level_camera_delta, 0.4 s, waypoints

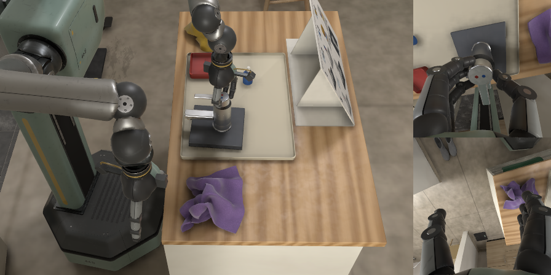R -157 987 557, 0 100 0, 21 0 98, 126, tips 0 -75 145, 23 74 147, 0 74 147, -23 74 147. L 22 1141 1010, 0 100 0, -35 0 -94, 37, tips 0 25 144, 23 -20 146, 0 -30 147, -23 -19 145. Base. Camera 1301, -2 80 60, 100 2 0

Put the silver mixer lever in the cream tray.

R500500500i500500500m500500500r500500500 L500481501500500500484t500475490i500512496m500524493r500510497 B500500500
